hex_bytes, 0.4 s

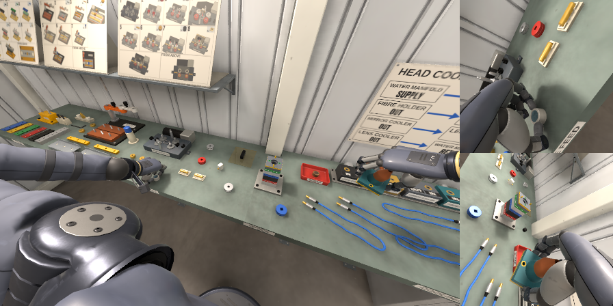R 399 336 267, 12 95 28, -71 -11 70, 52, tips 15 13 124, 24 80 125, 6 80 126, -10 43 56, -22 42 51. L -326 532 432, -24 95 20, -56 3 -83, 12, tips 17 -27 107, 17 -65 108, 6 -44 74, -10 -40 66, -21 -39 59. Base. Head 33 42. Camera 536, 0 67 75, 100 0 0

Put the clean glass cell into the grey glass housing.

8008008008008008009E88008008008008008008008008008008008008008008007E37F2784800800800FFF80A7957C481A87F7B98008037DC8017FF7DA8098017D5800800800800800
